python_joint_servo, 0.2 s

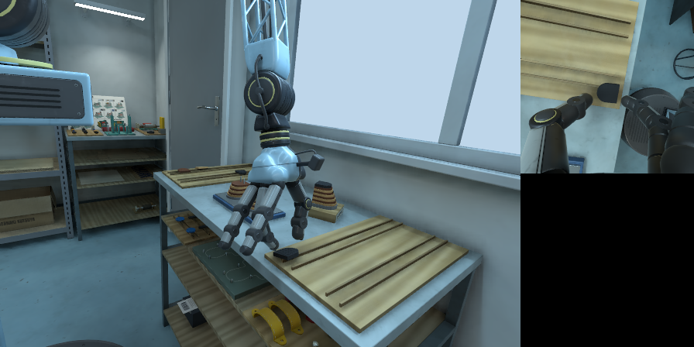R joints 6 45 -20 132 42 -3 110, 478 -263 54, 1 -29 -96, -99 -13 2, 49, tips 0 -38 176, 30 125 157, 0 35 178, -30 124 157. Torso joints 556. Base. Camera 134 -631 307, 57 78 -25, 81 -58 7
arm.servo_j([0.107, 0.780, -0.343, 2.312, 0.734, -0.046, 1.928])
arm.gripper.move(0.049)
arm.move_thumb(0.000, -0.038, 0.176)
arm.move_index(0.030, 0.125, 0.157)
arm.move_middle(0.000, 0.035, 0.178)
arm.move_ring(-0.030, 0.124, 0.157)
torso.move(0.556)
base.move(0.000, 0.000, 0.000)

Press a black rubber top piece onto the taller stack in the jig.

arm.servo_j([0.121, 0.787, -0.331, 2.307, 0.731, -0.055, 1.927])
arm.move_thumb(0.000, -0.037, 0.176)
arm.move_index(0.030, 0.124, 0.158)
